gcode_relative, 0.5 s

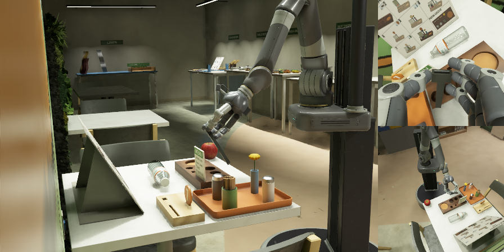R 509 284 924, 69 29 -66, -7 -88 -47, 37, tips 0 -30 176, 30 22 177, 0 31 179, -30 21 177. Base. Camera 482 1778 1214, 7 -98 -18, -100 -7 -3

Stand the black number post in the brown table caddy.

G91 G1 X26.3 Y14.1 Z37.0 A-6.8 B-16.5 C9.1 S22.7
M100 (thumb) 0.0 -1.8 0.1
M100 (index) 0.0 1.3 0.2
